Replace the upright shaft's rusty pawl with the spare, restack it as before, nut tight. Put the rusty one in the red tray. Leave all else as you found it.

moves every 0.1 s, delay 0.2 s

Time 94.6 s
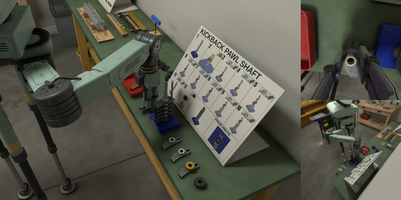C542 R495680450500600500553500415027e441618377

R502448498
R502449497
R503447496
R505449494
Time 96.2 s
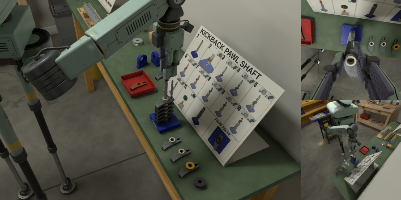C542 R510633431500600500553500415027e439603384

R501509500
R500509500
R500510500
R500511500
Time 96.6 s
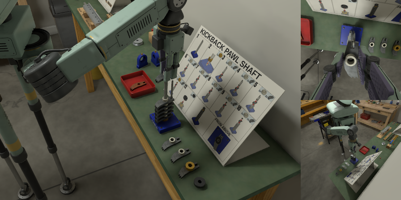C542 R510635431500600500554501416027e439604383

R500512500
R499514500
R500520500
R500526500
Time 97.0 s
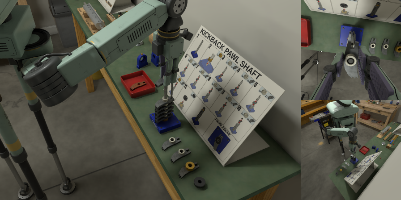C542 R510640431500600500554500416027e439606382

R500529500
R500529500
R500523500
R500515500
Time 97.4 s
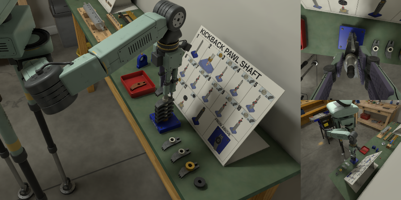C542 R510651431500600500554500416027e439611379

R500507500
R500502500500500500517
R500500500
hold
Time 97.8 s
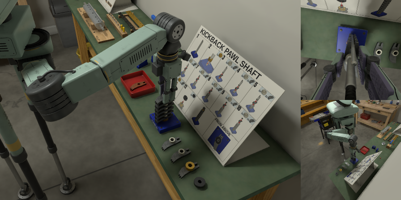C542 R510658431500600500554500416027e439614378

hold
hold
hold
hold
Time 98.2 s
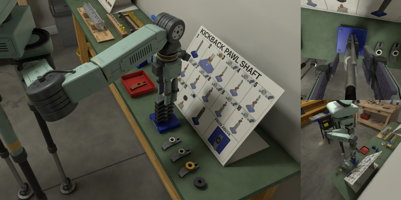C542 R510658431500600500554500416044e439614378

hold
R500490500
R500478500
R500467500
R500460500
R500457500
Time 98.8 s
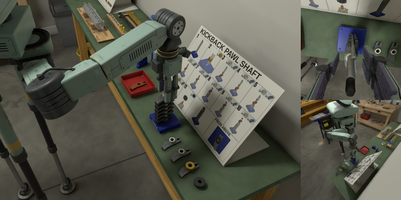C542 R510654431500600500554500416044e439612379

R500459498
R502470490
R505485479
R508496465
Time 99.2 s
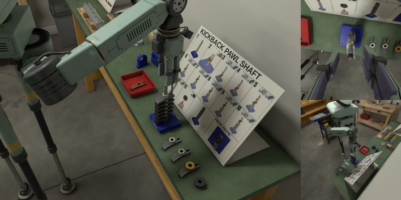C542 R510636431500600501554500416044e439604383

R510505456
R509519461
R507534470499501500500
R505546482
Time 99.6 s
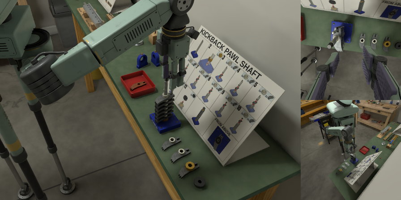C542 R513632417500600501554501416044e437605381

R502552491
R501554495
R501554496500501499500
R501552497
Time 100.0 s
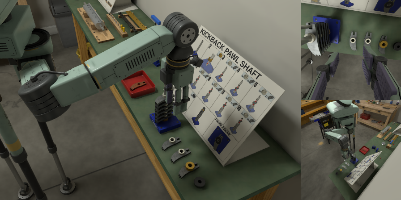C542 R515651408499600500553500415044e435614376

R500548498
R500538499
R500525500
R500513500
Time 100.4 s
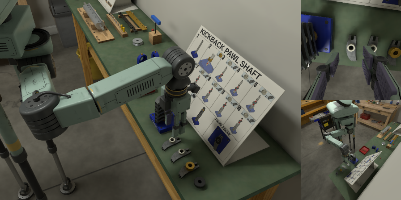C542 R516674407500600500553500415044e433625372

hold
hold
hold
R500508500e501508499
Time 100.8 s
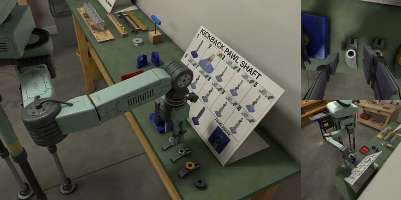C542 R516681407500600500553500415044e433629371

R500516499
R500519500
R500516500
R500510500
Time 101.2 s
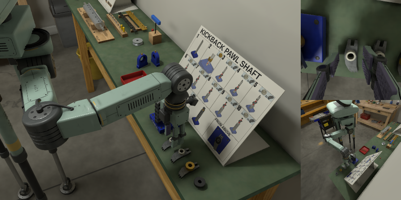C542 R516685407500600500553500415044e433632370

hold
hold
R500500500500500500481
hold
hold
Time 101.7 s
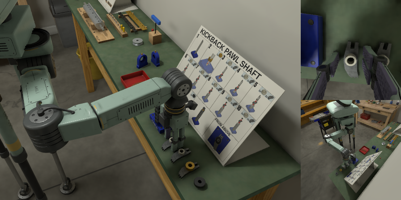C542 R516689407500600500553500415044e433634370

hold
hold
hold
hold
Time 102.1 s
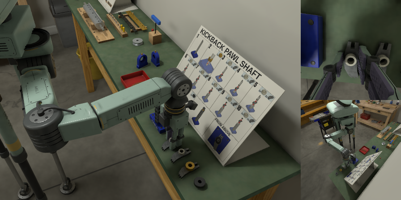C542 R516689407500600500553500415027e433634370

hold
R500490500
R500479500
R500465500
R500456500
R500450501
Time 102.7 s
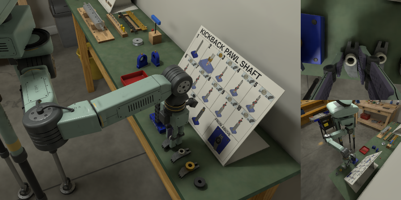C542 R516684407500600500553500415027e433631370

R499448503
R499447504
R499448505500499500500
R499447506
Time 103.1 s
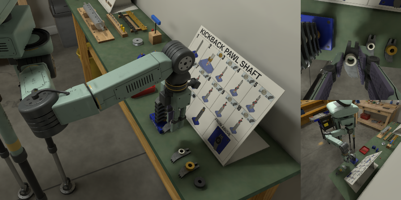C542 R516664407500600500552500415027e433621373

R498450508
R496456518
R494469528
R492483537
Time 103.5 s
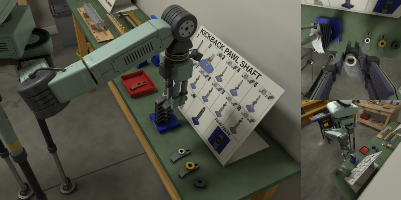C542 R515641410501600500553500415027e435610378

R491494541
R492501534
R495502524
R497501512
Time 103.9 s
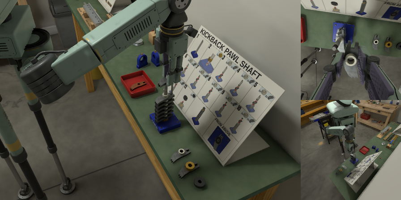C542 R511632424501600500553499415027e438603382

hold
hold
hold
R500504500500499501500
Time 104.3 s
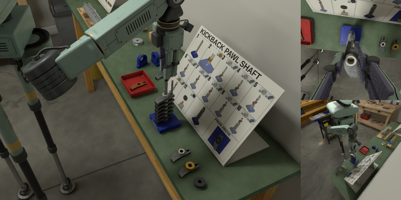C542 R510633431501600500553499415027e439602383

R500508500
R500510500500499500500
R500510500
R500511500
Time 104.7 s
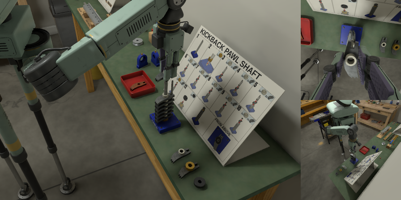C542 R510634431500600500554500416027e439603383

R500512500
R500514500
R500517500
R500523500
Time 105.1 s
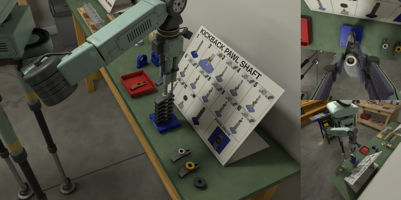C542 R510639431500600500554500416027e439606382

R500528500
R500525500
R500516500
R500508500
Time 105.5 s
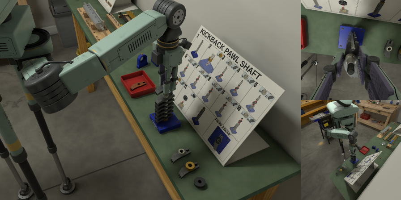C542 R510649431500600500554500416027e439610379

R500502500500500500517
hold
R500500500
hold
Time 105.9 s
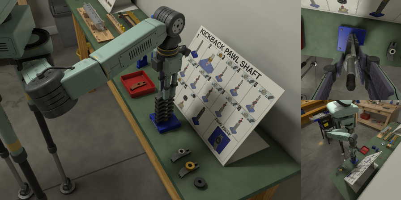C542 R510654431500600500554500416028e439612378

hold
hold
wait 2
R500490500
R500479500
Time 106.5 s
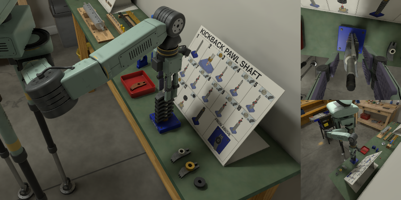C542 R510654431500600500554500416044e439612379

R500468500
R500461500
R500462498
R502467493
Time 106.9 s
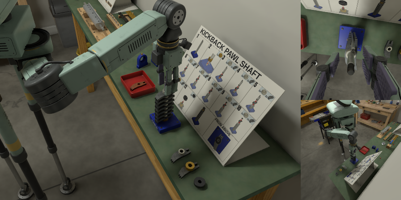C542 R510645431500600500554500416044e439608380

R506481481
R511493469
R514505459500501500500
R516513455
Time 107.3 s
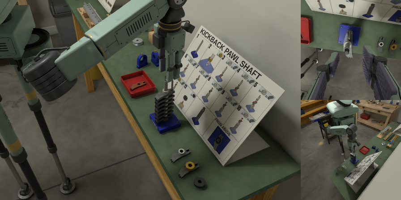C542 R511632427500600500554500416044e439603383

R514526460
R511539467
R509547473
R508548477500501500500
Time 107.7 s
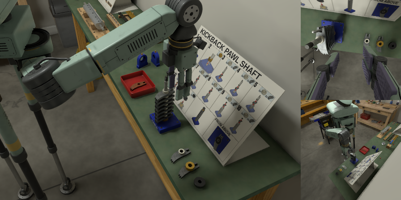C542 R517637410500600501554501416044e438608380

R508549480
R507550481499501499500
R505548486
R503546491
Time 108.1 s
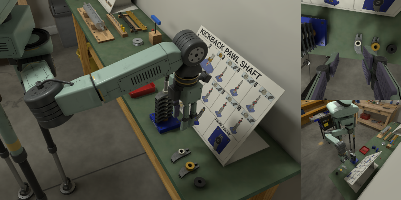C542 R521658399499600501553501415044e437619375

R502537496
R500524498
R500512499
R500504500
